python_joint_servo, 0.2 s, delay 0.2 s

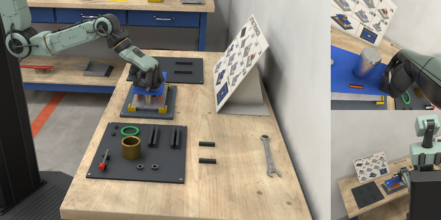R joints -16 0 112 -6 -71 10, 569 142 939, 7 2 -100, 99 11 8, 6, tips 23 37 129, 24 71 131, 8 54 78, -14 50 69. Torso joints 761. Base. Camera 1238 -874 1512, -45 76 -47, 86 51 1
arm.servo_j([-0.286, -0.005, 1.951, -0.109, -1.231, 0.175])
arm.gripper.move(0.006)
arm.move_thumb(0.023, 0.037, 0.129)
arm.move_index(0.024, 0.071, 0.131)
arm.move_middle(0.008, 0.054, 0.078)
arm.move_ring(-0.014, 0.050, 0.069)
torso.move(0.761)
base.move(0.000, 0.000, 0.000)

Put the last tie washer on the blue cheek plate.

arm.servo_j([-0.291, -0.006, 1.947, -0.112, -1.225, 0.180])
arm.gripper.move(0.000)
arm.move_thumb(0.023, 0.040, 0.127)
arm.move_index(0.025, 0.068, 0.129)
arm.move_ring(-0.014, 0.051, 0.070)
base.move(0.000, 0.000, -0.001)
